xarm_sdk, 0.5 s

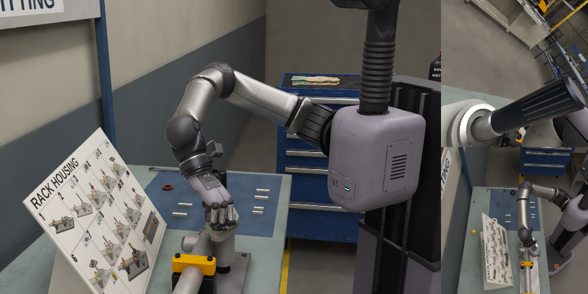R 440 26 135, 0 0 -100, -20 98 0, 0, tips 14 31 89, 16 47 90, 6 38 53, -8 36 47. Base. Camera 782 759 572, -41 -86 -31, -90 43 -1
arm.set_servo_cartesian([440.4, 25.7, 135.4, 179.7, -0.2, -168.4])
arm.set_gripper_position(0)
arm.move_thumb(14.0, 30.9, 89.2)
arm.move_index(15.8, 47.1, 90.1)
arm.move_middle(5.6, 38.1, 52.6)
arm.move_ring(-8.2, 35.7, 46.9)
base.move(0.0, 0.0, 0.0)

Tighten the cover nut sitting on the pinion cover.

arm.set_servo_cartesian([442.8, 27.6, 136.5, 179.7, 0.1, -169.2])
arm.set_gripper_position(162)
arm.move_thumb(13.5, 19.7, 91.3)
arm.move_index(13.7, 58.2, 91.5)
arm.move_middle(5.6, 37.0, 60.9)
arm.move_ring(-8.2, 33.8, 54.8)
base.move(0.1, 0.2, 0.0)
